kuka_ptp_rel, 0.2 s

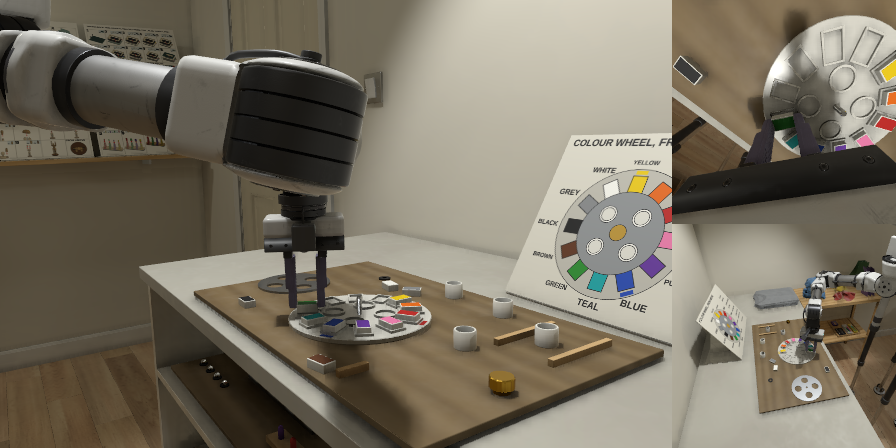R joints 59 79 -99 129 76 -90 7, 600 44 47, 0 0 -100, 90 -44 0, 29. Torso joints 652. Base. Camera 285 -664 273, 45 88 -15, 89 -46 -3

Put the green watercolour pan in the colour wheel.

PTP_REL {A1 -0.04, A2 -0.45, A3 -0.82, A4 -0.30, A5 -0.86, A6 0.40, A7 -0.09}
GRIP(1.0)
